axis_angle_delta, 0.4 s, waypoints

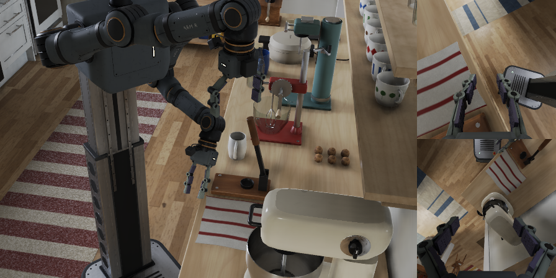R 606 4 1459, 0 0 -100, 0 100 0, 106. L 311 87 959, 28 -50 -82, -93 -34 -11, 44. Camera 1395 -634 2078, -67 48 -57, 57 82 1

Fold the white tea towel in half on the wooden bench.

right position: 0.1 0.0 0.0
left position: 8.3 -1.4 0.1; rotation: -0.25 0.50 0.83 9.5
